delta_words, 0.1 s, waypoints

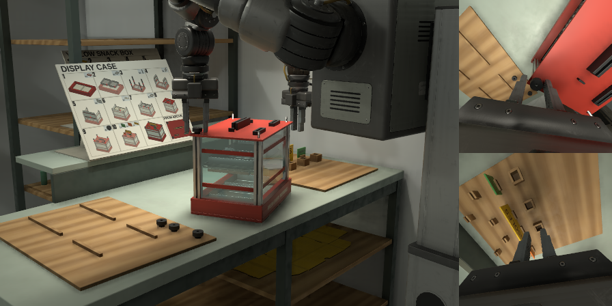R 226 308 1756, 0 100 0, 62 0 -78, 20. L -83 229 1307, 0 100 0, 100 0 -1, 35. Base. Camera 454, 0 22 98, 100 0 0

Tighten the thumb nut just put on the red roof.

R right 0 L down 1 near 1 cw 1 B500500500
